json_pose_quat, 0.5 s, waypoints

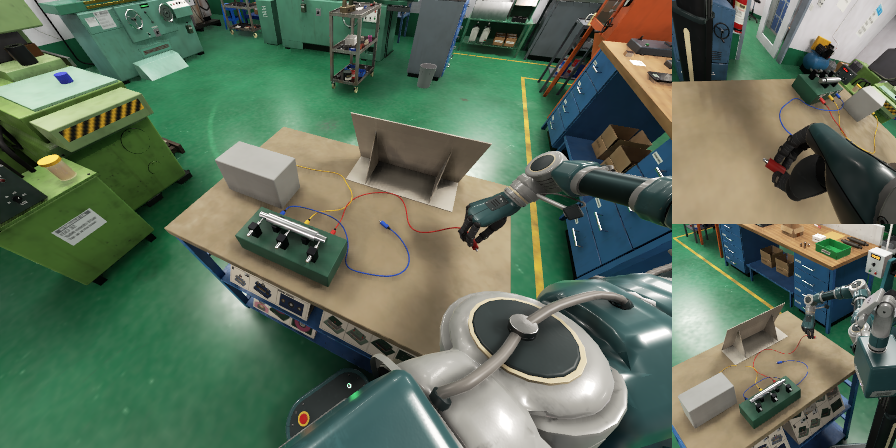R 225 -544 99, -12 5 -99, 40 92 0, 9, tips 15 34 124, 24 59 125, 6 58 125, -10 43 56, -22 42 51. Base. Head -30 52. Camera 115 -44 617, 53 -30 -79, -50 -87 0
{"arm": {"position": [0.225, -0.544, 0.099], "rotation": [0.062, -0.202, -0.977, -0.011], "gripper": 0.009, "thumb": [0.015, 0.034, 0.124], "index": [0.024, 0.059, 0.125], "middle": [0.006, 0.058, 0.125], "ring": [-0.010, 0.043, 0.056], "little": [-0.022, 0.042, 0.051]}, "base": [0.000, 0.000, 0.000], "head": [-0.522, 0.909]}

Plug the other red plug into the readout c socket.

{"arm": {"position": [0.262, -0.552, 0.107], "rotation": [0.055, -0.446, -0.893, -0.026], "gripper": 0.000, "thumb": [0.016, 0.048, 0.120], "index": [0.023, 0.053, 0.123], "middle": [0.006, 0.050, 0.122], "little": [-0.021, 0.041, 0.051]}, "head": [-0.520, 0.908]}
